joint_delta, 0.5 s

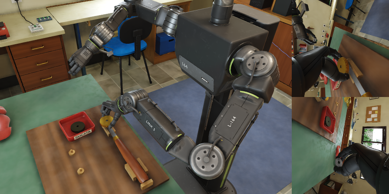R joints 113 90 -122 131 39 -44 1, 484 -355 152, 51 -47 -72, 68 73 0, 21, tips 13 22 104, 20 56 106, 5 55 105, -8 36 47, -18 35 43. L joints 53 21 -72 111 44 -58 -22, 449 -98 55, 47 -9 -88, 9 99 -5, 48, tips 13 -9 105, 20 -69 105, 6 -69 105, -8 -35 47, -18 -36 43. Torso joints 746. Base. Camera 684 566 723, -41 -67 -62, -86 51 1

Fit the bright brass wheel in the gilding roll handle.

R500500500501499500501485t501510497i499493498m499497499r500500500l500499501 L498500496498496499499485t500482497i499509499m500510498r500500500l500500500 B500500500
